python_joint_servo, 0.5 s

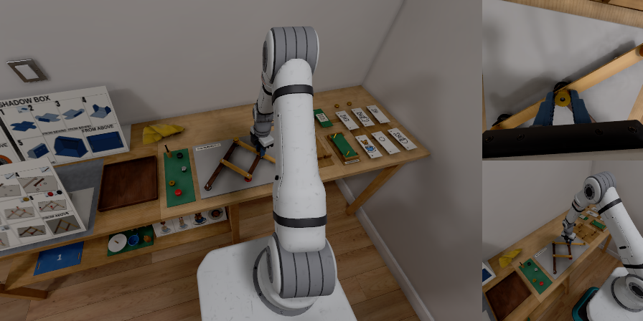R joints 11 48 105 -3 27 66, 575 -101 52, 0 -2 -100, -96 -27 1, 25. Torso joints 580. Base. Head -14 53. Camera -4 132 803, 58 -14 -80, -24 -97 0
arm.servo_j([0.185, 0.841, 1.831, -0.048, 0.470, 1.156])
arm.gripper.move(0.025)
torso.move(0.580)
base.move(0.000, 0.000, 0.000)
head.move(-0.243, 0.925)

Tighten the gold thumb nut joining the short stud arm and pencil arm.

arm.servo_j([0.186, 0.843, 1.827, -0.046, 0.477, 1.487])
arm.gripper.move(0.018)
